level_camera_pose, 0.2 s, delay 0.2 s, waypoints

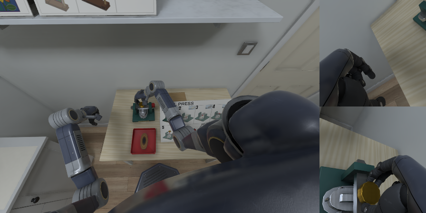R -126 665 456, 0 100 -1, -93 1 38, 33, tips 14 23 124, 25 71 125, 6 71 125, -10 40 61, -21 40 56. L -367 595 298, -8 99 -6, 6 -5 -100, 23, tips 15 -21 124, 15 -73 125, 6 -44 74, -10 -40 66, -21 -39 60. Base. Head -27 57. Camera 788, 0 84 55, 100 0 0
R468666364500600499407501538033t500500500i500500500m500500500r500500500l500500500 L408649325492599494506495400023t500500500i500500500m500500500r500500500l500500500 B500500500 E500500

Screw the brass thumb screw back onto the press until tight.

R468666364500600499466501594020t505531490i497484496m500486495r500501497l500501498 L408649324491599494507495400022i500501500r500499500 E501498
